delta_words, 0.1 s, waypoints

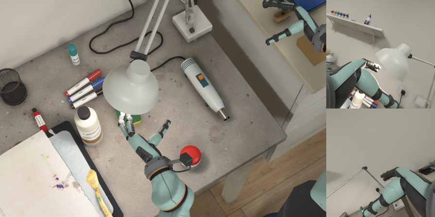R 232 1066 693, -95 30 2, 0 -6 100, 81, tips 13 -10 103, 18 89 104, 3 90 105. L -50 1163 497, 17 25 95, 95 23 -22, 81, tips 13 11 103, 18 -89 104, 4 -90 105. Camera 2304, -1 91 41, 100 1 0

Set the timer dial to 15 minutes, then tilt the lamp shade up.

R right 0 tipaway 0 L right 0 tipaway 0 close 1t501500500i500501500m500500500
